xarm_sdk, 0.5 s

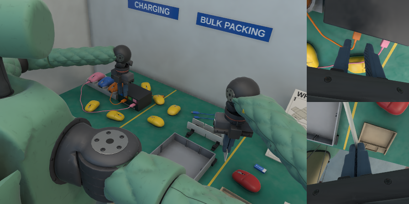R 381 -488 200, 0 0 -100, 21 -98 0, 1. L 704 48 91, 0 1 -100, -26 -97 -1, 24. Base. Camera -251 -452 750, 79 27 -55, 35 -93 4
right.set_servo_cartesian([381.1, -488.3, 199.7, -179.8, -0.1, 12.2])
right.set_gripper_position(11)
left.set_servo_cartesian([704.4, 48.1, 90.9, -179.7, 0.1, -14.9])
left.set_gripper_position(186)
base.move(0.0, 0.0, 0.0)

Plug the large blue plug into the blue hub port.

right.set_servo_cartesian([381.3, -488.8, 199.5, -179.8, -0.1, 12.2])
right.set_gripper_position(0)
left.set_servo_cartesian([711.9, 2.5, 138.6, -180.1, 0.2, 4.7])
left.set_gripper_position(197)
base.move(0.0, -0.1, 0.0)
